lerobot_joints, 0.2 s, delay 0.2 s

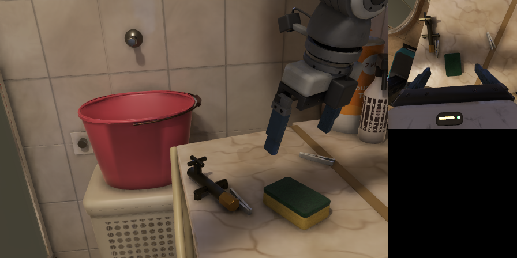R joints 61 43 86 20 53 -103, 409 -506 142, 24 14 -96, 49 -87 0, 110. Torso joints 505. Camera -64 -320 374, 91 -4 -41, -7 -100 -5
{"j1.pos": 61.3, "j2.pos": 43.4, "j3.pos": 86.0, "j4.pos": 20.4, "j5.pos": 52.8, "j6.pos": -103.5, "grip.pos": 100, "t1.pos": 505.0}

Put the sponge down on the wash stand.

{"done": true}
